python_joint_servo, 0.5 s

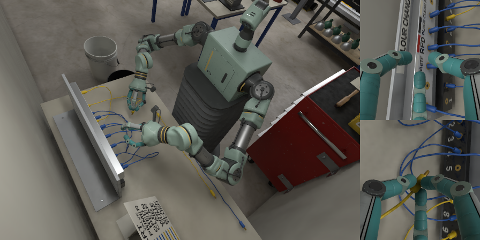R joints 33 46 -39 130 73 -76 95, 482 -117 124, 52 57 -64, 86 -34 38, 10, tips 0 -14 146, 8 5 144, -12 9 146. L joints 60 32 -36 106 92 -82 93, 610 72 295, 53 -69 -50, -85 -42 -32, 27, tips 0 22 146, 19 -10 147, -18 -11 147. Torso joints 361. Base. Camera 786 430 1018, -44 -35 -83, -81 55 20
right.servo_j([0.584, 0.805, -0.686, 2.269, 1.278, -1.329, 1.650])
right.gripper.move(0.010)
right.move_thumb(0.000, -0.014, 0.146)
right.move_index(0.008, 0.005, 0.144)
right.move_middle(-0.012, 0.009, 0.146)
left.servo_j([1.048, 0.567, -0.636, 1.842, 1.612, -1.425, 1.622])
left.gripper.move(0.027)
left.move_thumb(0.000, 0.022, 0.146)
left.move_index(0.019, -0.010, 0.147)
left.move_middle(-0.018, -0.011, 0.147)
torso.move(0.361)
base.move(0.000, 0.000, 0.000)

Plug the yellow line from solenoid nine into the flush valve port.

right.servo_j([0.823, 0.654, -0.747, 2.265, 1.211, -1.834, 2.336])
right.gripper.move(0.000)
right.move_thumb(0.000, -0.012, 0.145)
right.move_middle(-0.011, 0.004, 0.145)
left.servo_j([1.049, 0.567, -0.636, 1.844, 1.613, -1.425, 1.623])
left.move_thumb(0.000, 0.021, 0.146)
left.move_index(0.019, -0.010, 0.146)
